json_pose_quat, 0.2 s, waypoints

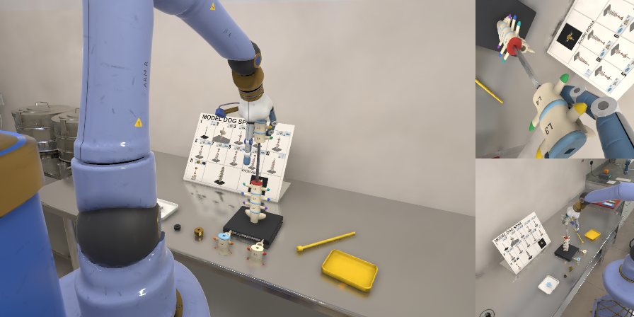R 529 -183 304, 53 -18 -83, 79 -26 56, 77, tips 0 -109 130, 14 5 149, -14 5 149. Base. Camera -270 -190 525, 93 8 -35, 10 -99 4
{"arm": {"position": [0.529, -0.183, 0.304], "rotation": [0.238, 0.776, 0.559, 0.170], "gripper": 0.077, "thumb": [0.000, -0.109, 0.130], "index": [0.014, 0.005, 0.149], "middle": [-0.014, 0.005, 0.149]}, "base": [0.000, 0.000, 0.000]}

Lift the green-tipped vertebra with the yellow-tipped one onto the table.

{"arm": {"position": [0.529, -0.182, 0.304], "gripper": 0.065, "index": [0.008, 0.013, 0.145], "middle": [-0.011, 0.013, 0.146]}}
